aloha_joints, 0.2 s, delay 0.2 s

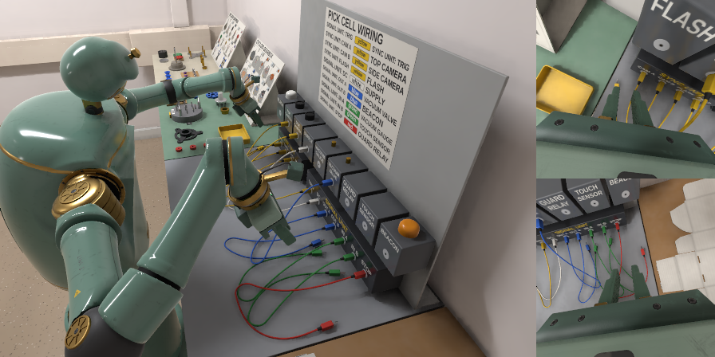R joints 118 84 -73 126 128 -113 79, 455 -379 257, 50 0 -87, 0 -100 0, 22. L joints 79 55 -54 111 95 -117 98, 587 318 135, 48 12 -87, 25 -97 0, 22. Torso joints 228. Camera 281 -844 742, 23 78 -58, 96 -29 0
[1.384, 0.956, -0.937, 1.930, 1.663, -2.048, 1.711, 0.20, 2.063, 1.471, -1.275, 2.207, 2.226, -1.980, 1.384, 0.20, 0.228]

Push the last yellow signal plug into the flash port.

[1.264, 0.936, -0.979, 1.867, 1.461, -1.937, 1.768, 0.20, 2.063, 1.471, -1.275, 2.208, 2.226, -1.980, 1.384, 0.20, 0.228]
